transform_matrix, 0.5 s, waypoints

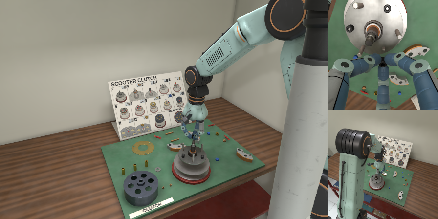R 411 63 158, 0 0 -100, 100 8 0, 7, tips 0 -12 146, 10 5 147, -10 6 146. Base. Camera -172 471 654, 79 -38 -48, -42 -91 1
matrix: -0.081 0.997 -0.005 0.411 0.997 0.081 0.000 0.063 0.000 -0.005 -1.000 0.158; gripper: 0.007; thumb: 0.000 -0.012 0.146; index: 0.010 0.005 0.147; middle: -0.010 0.006 0.146
base: 0.000 0.000 0.000

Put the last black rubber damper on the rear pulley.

matrix: -0.080 0.997 -0.003 0.412 0.997 0.080 -0.004 0.061 -0.004 -0.003 -1.000 0.131; gripper: 0.000; thumb: 0.000 -0.008 0.144; index: 0.002 0.002 0.143; middle: -0.003 0.002 0.142
